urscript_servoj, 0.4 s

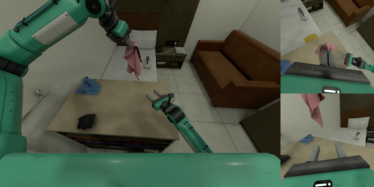R joints 1 24 -28 127 12 -32 11, 537 -76 1018, 83 55 -12, 55 -83 1, 53. L joints 97 35 -69 106 85 -79 29, 607 53 1309, 44 -43 -79, -69 -72 1, 3. Torso joints 718. Base. Head 0 50. Camera 132 0 1504, 64 0 -77, 0 -100 0
servoj([0.0103, 0.4202, -0.4824, 2.2241, 0.2028, -0.5555, 0.1833]) # right
rq_move(132) # right
servoj([1.6992, 0.6142, -1.1978, 1.8551, 1.4834, -1.3825, 0.5098]) # left
rq_move(247) # left
set_torso([0.718])
set_base([0.000, 0.000, 0.0000])
set_head([-0.0004, 0.8718])

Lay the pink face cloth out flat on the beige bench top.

servoj([-0.0338, 0.2708, -0.4765, 2.0804, 0.0883, -0.1843, 0.1364]) # right
rq_move(139) # right
servoj([1.6988, 0.6143, -1.1974, 1.8542, 1.4838, -1.3818, 0.5076]) # left
rq_move(255) # left
set_base([0.000, 0.000, 0.0001])
